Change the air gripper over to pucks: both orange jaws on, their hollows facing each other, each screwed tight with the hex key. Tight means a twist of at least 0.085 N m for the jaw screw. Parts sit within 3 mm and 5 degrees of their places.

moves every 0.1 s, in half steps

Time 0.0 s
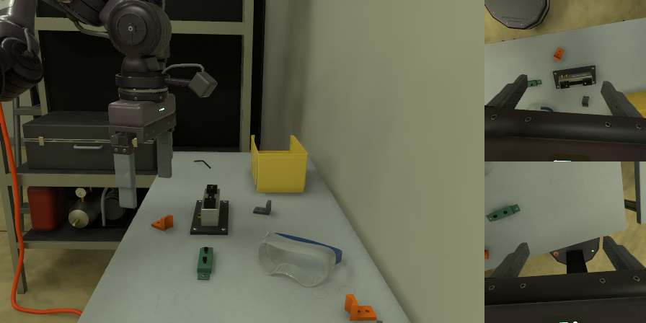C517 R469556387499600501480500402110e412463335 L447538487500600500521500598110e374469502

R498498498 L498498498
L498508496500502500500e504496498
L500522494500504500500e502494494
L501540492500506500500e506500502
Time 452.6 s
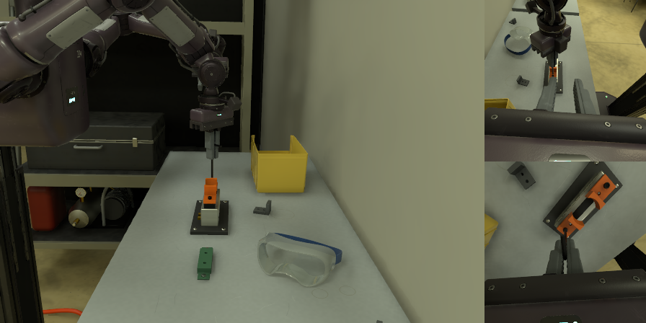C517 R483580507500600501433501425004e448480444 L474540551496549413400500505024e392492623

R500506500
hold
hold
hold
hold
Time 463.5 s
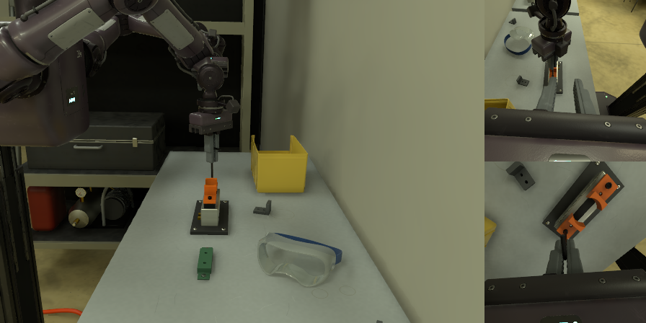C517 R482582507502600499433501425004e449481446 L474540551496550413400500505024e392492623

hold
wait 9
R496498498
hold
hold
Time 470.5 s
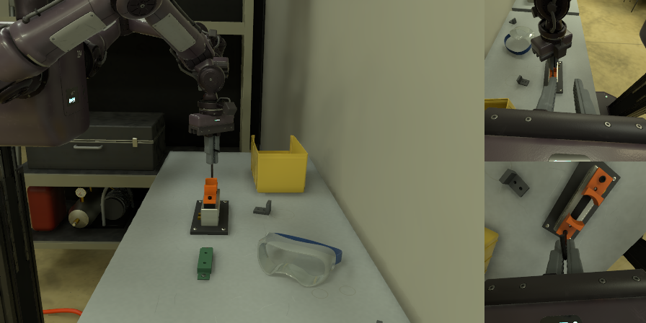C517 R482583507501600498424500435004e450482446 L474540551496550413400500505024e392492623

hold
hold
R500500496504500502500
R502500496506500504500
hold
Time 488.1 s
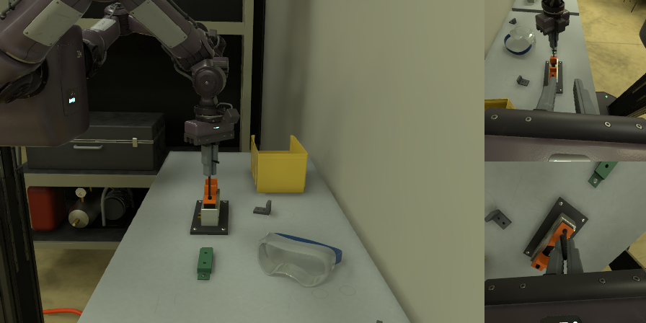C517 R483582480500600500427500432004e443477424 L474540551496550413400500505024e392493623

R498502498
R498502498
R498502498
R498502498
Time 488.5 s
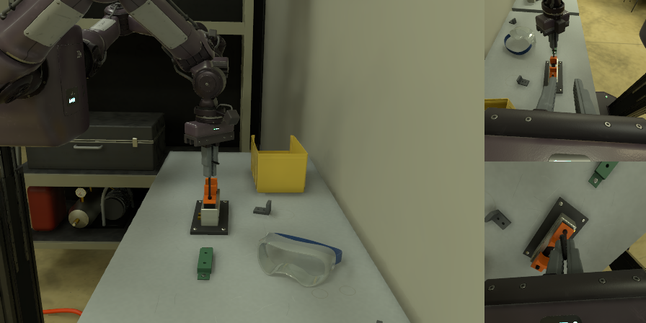C517 R483582480500600500427500432004e444477425 L474540551496550413400500505024e392493623

R496502498
R496504498
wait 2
R496502498
R498500498500500500500
hold
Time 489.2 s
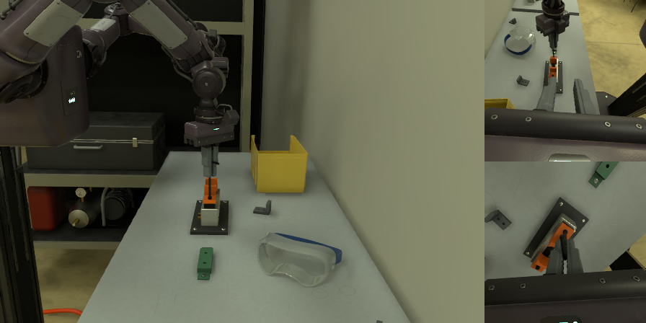C517 R483582480501600500427500432004e444477425 L474540551496549413400500505024e392493623

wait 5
R498502498
hold
hold
hold
R498504498
hold
hold
R498502498
hold
hold
hold
hold
R500502496
hold
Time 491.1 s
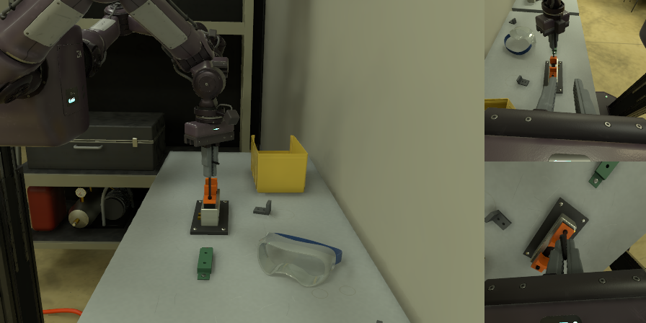C517 R483582480500600500427500432004e444477425 L474540551496550413400500505024e392493623

R500504496
hold
R498502498
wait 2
R498504498
hold
R500502500
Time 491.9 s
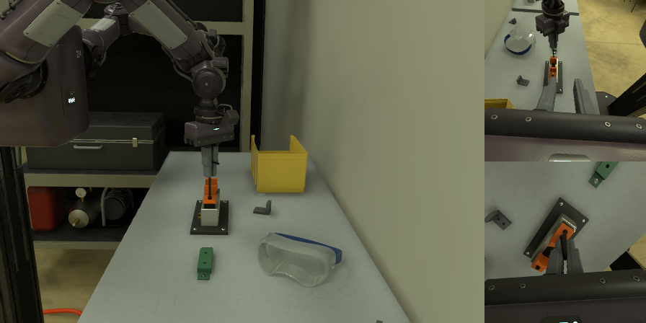C517 R483582480501600500427500432004e444477425 L474540551496550413400500505024e392493623

hold
hold
R498502498
hold
hold
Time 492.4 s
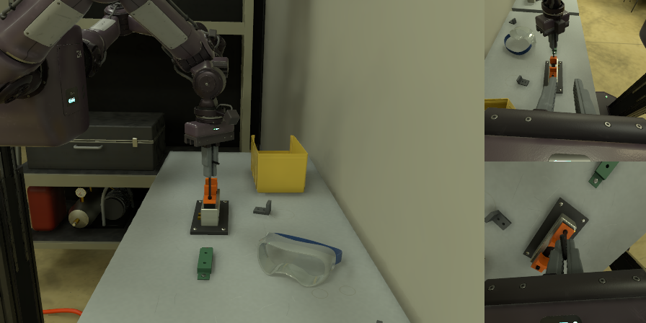C517 R483582480500600500427500432004e444477425 L474540551496550413400500505024e392493623

R498504496
R498502496
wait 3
R498504498
hold
R498502498
hold
hold
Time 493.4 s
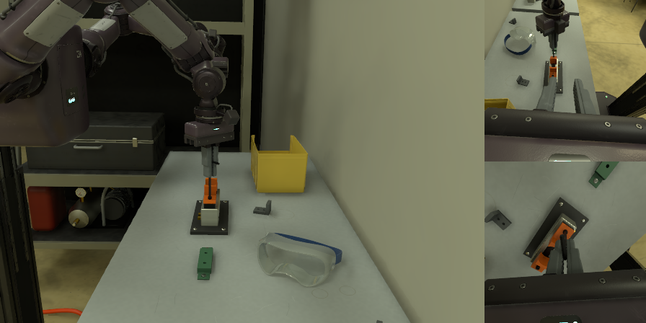C517 R483582480501600500427500432004e444477425 L474540551496550413400500505024e392493623

hold
R498504498
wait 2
R498498498
R498496498
R498494498
R496494498500500498500
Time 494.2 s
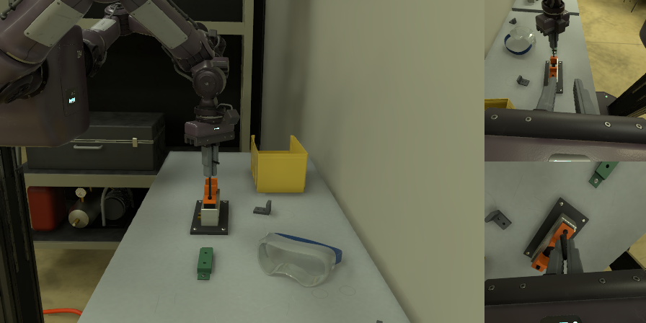C517 R483582480500600500427500432004e443477425 L474540551496550413400500505024e392493623

R496494498
hold
hold
hold
hold
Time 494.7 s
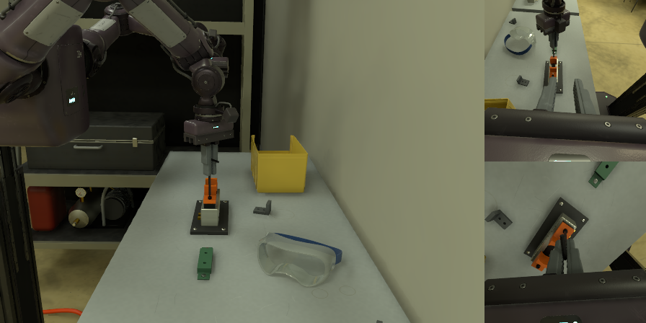C517 R483581480501600500427501432004e443476424 L474540551496549413400500505024e392493623

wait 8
R498500500
hold
hold
hold
hold
hold
hold
hold
R498502498
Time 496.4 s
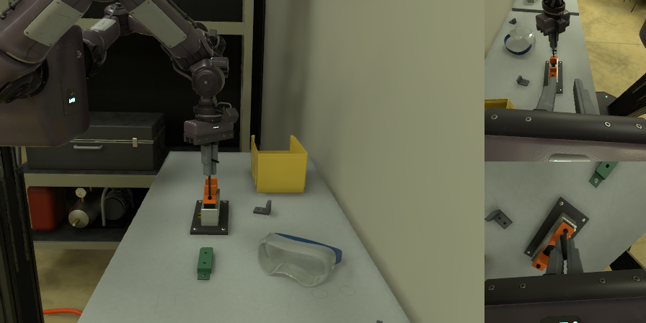C517 R483582480501600500427501432004e443477425 L474540551496550413400500505024e392493623

R498504498
R498504496
R498504496
R496504498
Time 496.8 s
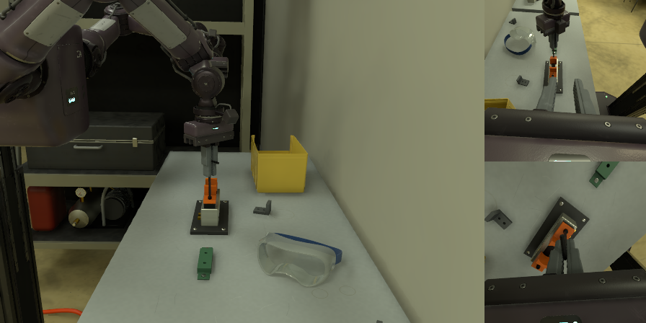C517 R483582480501600500427501432004e444477425 L474540551496549413400500505024e392493623

hold
hold
R500500498
hold
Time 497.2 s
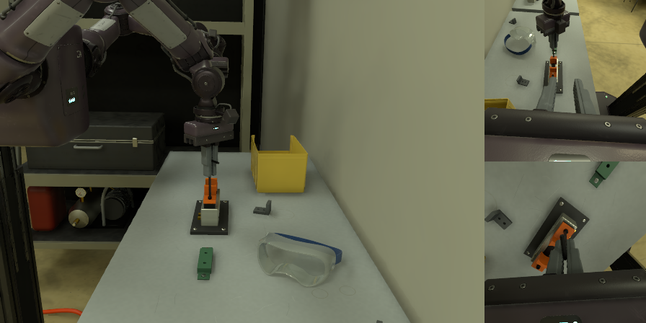C517 R483582480501600500427501432004e444477425 L474540551496549413400500505024e392493623

hold
hold
hold
R498498498
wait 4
R498500498
R498502498
R498504498
hold
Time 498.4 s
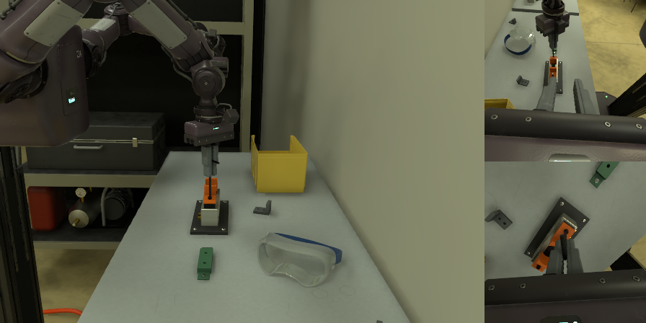C517 R483582480501600500427501432004e444477425 L474540551496549413400500505024e392493623

R498504498500504500500
R498504498500510500500
R498504498500514500500
R498504498500516500500
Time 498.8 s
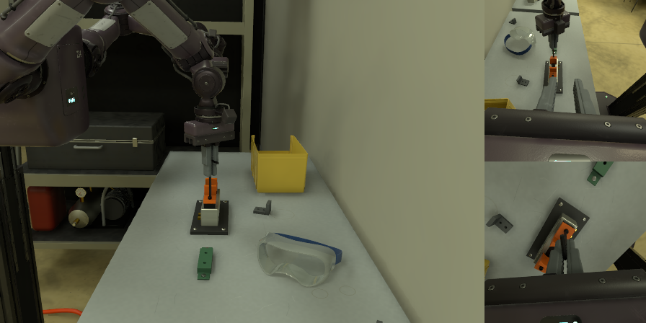C517 R483582480501600499423501436004e444477425 L474540551496549413400500505024e392493623

R498502496502516500500
R498502496502516500500
R498504496500518500500
R498504496500518500500
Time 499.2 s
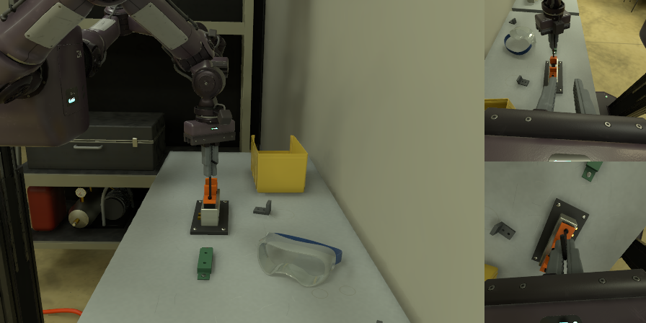C517 R483582480501600500415501447004e444478424 L474540551496550413400500505024e392493623

R498502496500516500500
R498502496500516500500
R498502496500516500500
R498504496500516500500
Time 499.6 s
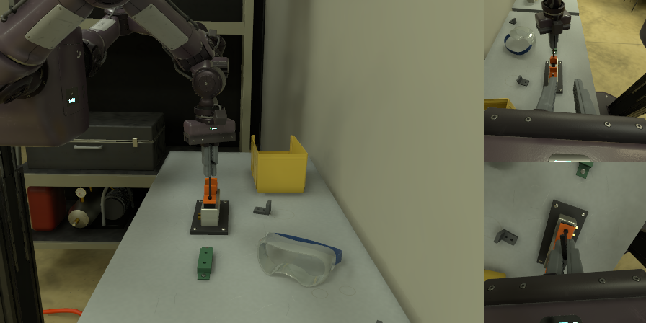C517 R483582480501600500409501458004e445479423 L474540551496550413400500505024e392493623

R498504496500516500500
R498502498500518500500
R498502498500518500500
R498504496500516500500
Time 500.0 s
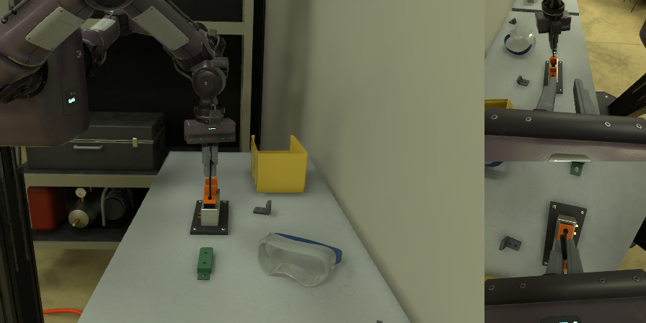C517 R483582480501600500405501470004e445480423 L474540551496550413400500505024e392493623

R498504496500516500500
R498502496500516500500
R498502496500516500500
R500502496500516500500
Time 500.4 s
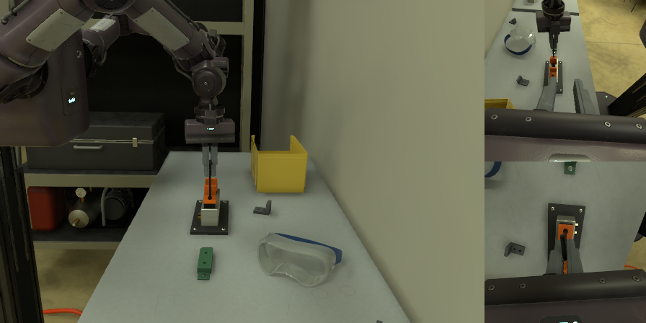C517 R483582480501600500402501481004e446481422 L474540551496549413400500505024e392493623

R500504498498516500500
R498504498498518500500
R498502498500518500500
R498502496502516500500
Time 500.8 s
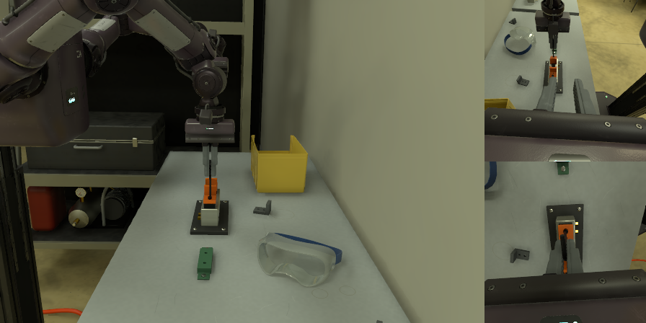C517 R483582480501600499400501494004e446482423 L474540551496549413400500505024e392493623

R498504496500516500500
R496504496500516498500
R496502496500516498500
R498502496500516500500
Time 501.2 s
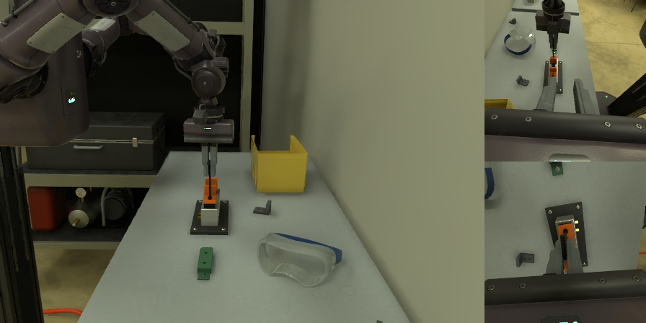C517 R483582480502600499400502506004e446483421 L474540551496550413400500505024e392493623

R500502496500518502500
R498504496500518500500
R498504498500516500500
R498504498500516500500
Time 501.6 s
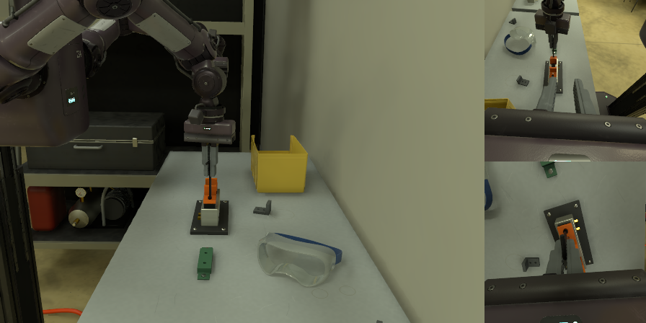C517 R483582480501600499402501518004e447484421 L474540551496550413400500505024e392493623

R498502498500516500500
R498502496500516500500
R498504496500516500500
R498502496500516500500
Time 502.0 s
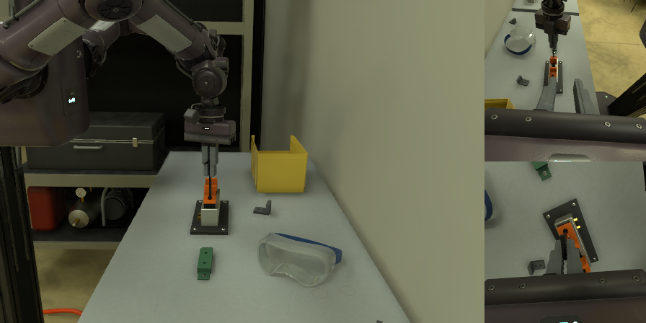C517 R483582480501600499404501528004e447484421 L474540551496549413400500505024e392493623

R498502496500518500500
R498504496500518500500
R498504498500516500500
R498502498500516500500
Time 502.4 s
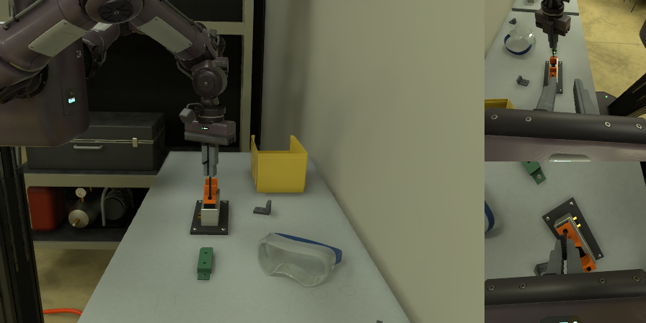C517 R483582480501600499409501541004e448485420 L474540551496550413400500505024e392493623

R498504496500516500500
R498504496500516500500
R498502496500516500500
R498502496500516500500
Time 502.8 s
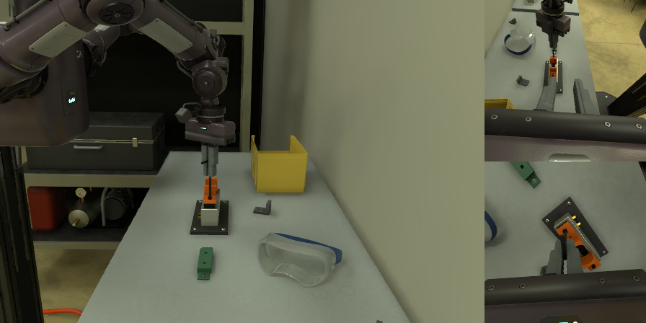C517 R483582480500600499415501552004e448486420 L474540551496549413400500505024e392493623

R498504496500518500500
R498502496500518500500
R498502496500516500500
R498504496500516500500
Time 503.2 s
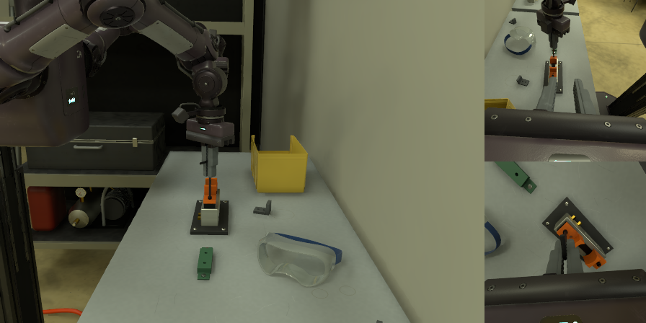C517 R483583479500600499421501561004e448487419 L474540551496550413400500505024e392493623

R500500500500516500500
R500500500500516500500
R498500500500516498500
R498502500500516498500
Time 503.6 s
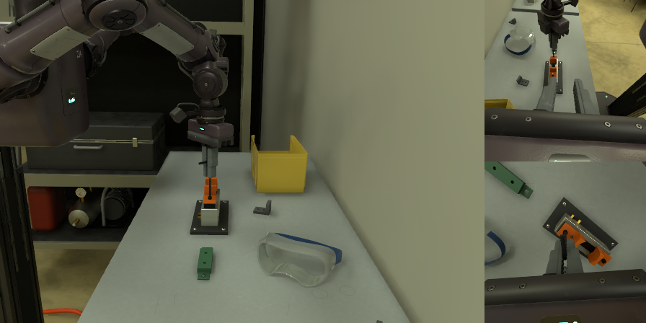C517 R483583479500600498430502571004e449488420 L474540551496550413400500505024e392493623

R500498498500494502500
hold
hold
R498500498502500498500
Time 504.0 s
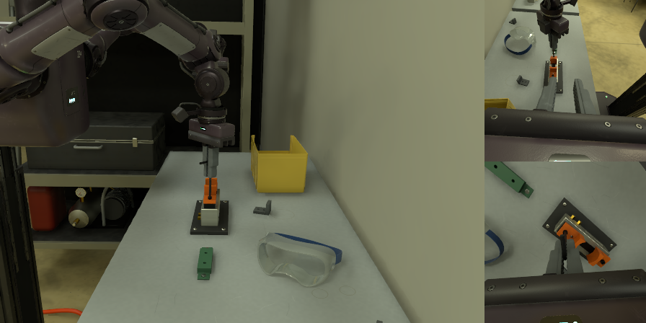C517 R483583479499600498427501569004e449488420 L474540551496549413400500505024e392493623

hold
R498500498
R498502498
R498504498
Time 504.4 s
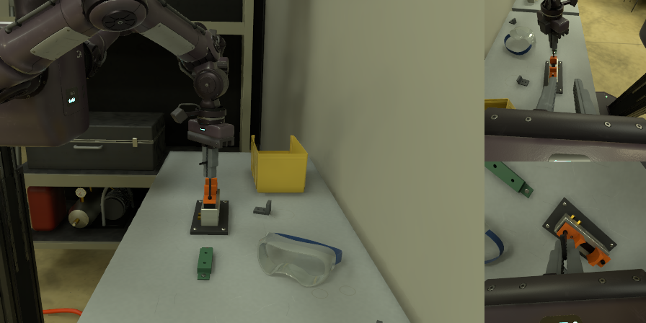C517 R483583479499600498427501569004e449488420 L474540551496550413400500505024e392493623

R498504498
hold
R498504496
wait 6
R496506496
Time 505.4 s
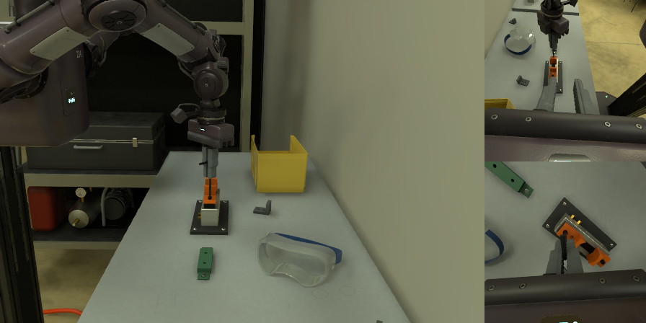C517 R483583479499600498427501569004e449488419 L474540551496550413400500505024e392493623

hold
hold
R498508496
R496508498498508500500
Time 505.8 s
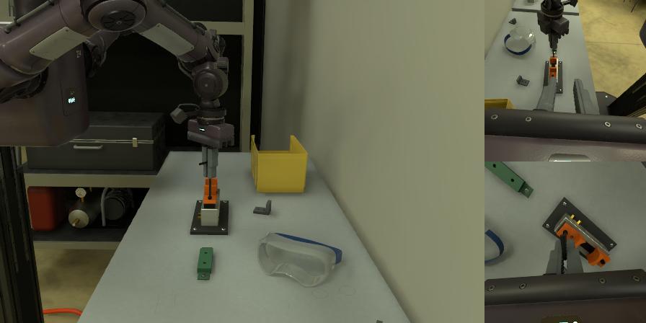C517 R483583479500600499427501569004e449488419 L474540551496550413400500505024e392493623

R496508498498522500500
R496508496500532500500
R498508496500536502500
R498508496500536502500
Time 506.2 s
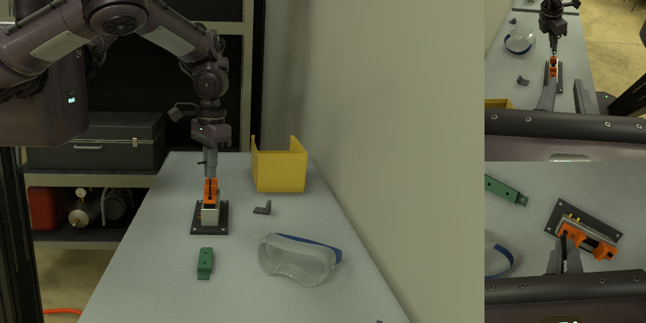C517 R483583479499600498446501584004e450490419 L474540551496550413400500505024e392493623

R496508496500536500500
R496508496500536500500
R496508496500536500500
R496508496500536500500
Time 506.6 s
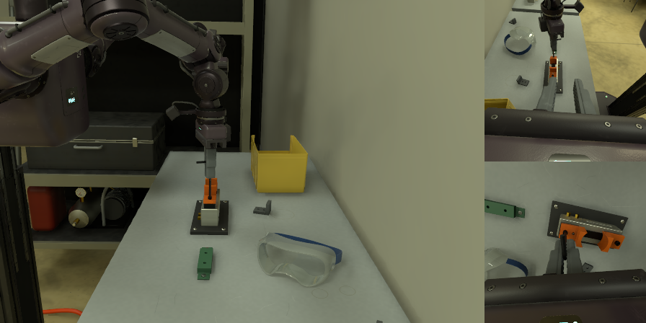C517 R483583479499600499471501596004e450492418 L474540551496550413400500505024e392493623

R496508498498536500500
R498508498498536502500
R498508496500536502500
R496508496500536500500
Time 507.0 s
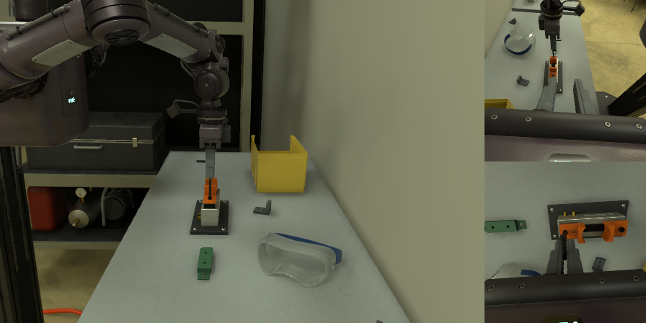C517 R483583479499600499497501600004e451494417 L474540551496549413400500505024e392493623

R496506496500536500500
R496508496500536500500
R496508496500536502500
R496508498498530502500
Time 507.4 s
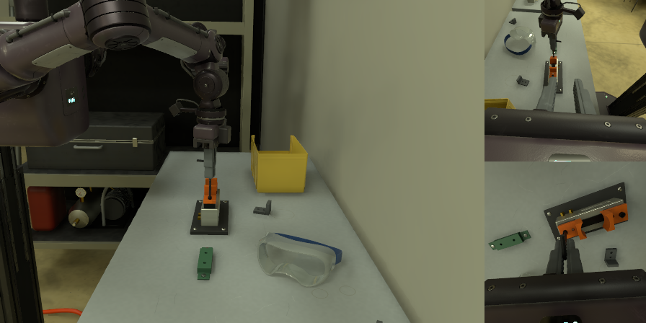C517 R483583479499600499523501597004e451496416 L474540551496550413400500505024e392493623

R496508498498522502500
R498508496500516502500
R498508496500514502500
R496508496500512500500
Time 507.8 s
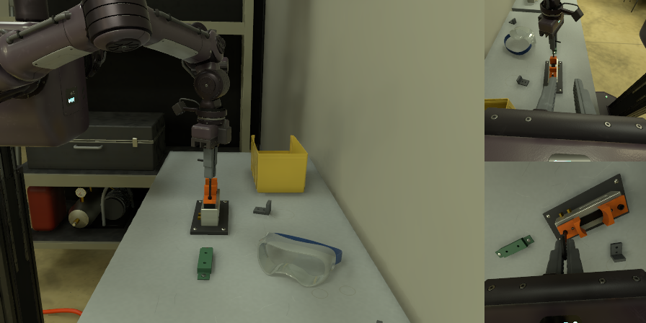C517 R483583480498600499534502594004e452497416 L474540551496549413400500505024e392493623

R496508496500512500500
R498508496500512502500
R498508496500512502500
R496508498498514500500
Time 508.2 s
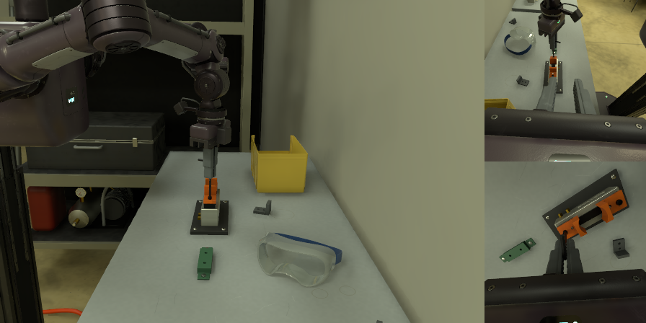C517 R483583480498600499542501591004e452497416 L474540551496549413400500505024e392493623

R496508498498514500500
R498508496500512502500
R496508496500512502500
R496508496500514500500
